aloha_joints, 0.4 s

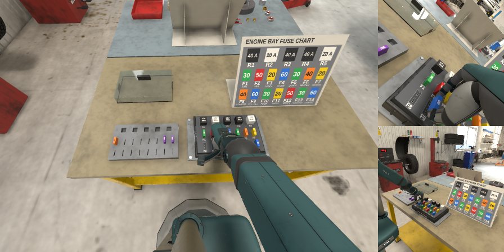R joints -90 1 131 11 0, 47 444 84, 0 0 -100, 0 100 0, 13, tips 15 27 124, 16 65 126, 7 45 62. Torso joints 480. Base. Head 88 62. Camera -58 237 613, 2 47 -88, 100 -4 0
[-1.567, 0.013, 2.290, 0.194, -0.003, 0.14, 0.015, 0.027, 0.124, 0.016, 0.065, 0.126, 0.007, 0.045, 0.062, 0.480, 0.000, 0.000, 0.000, 1.536, 1.082]

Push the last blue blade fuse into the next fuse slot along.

[-1.567, 0.027, 2.301, 0.169, -0.003, 0.00, 0.016, 0.044, 0.119, 0.018, 0.047, 0.121, 0.007, 0.044, 0.063, 0.480, 0.000, 0.000, 0.000, 1.535, 1.082]
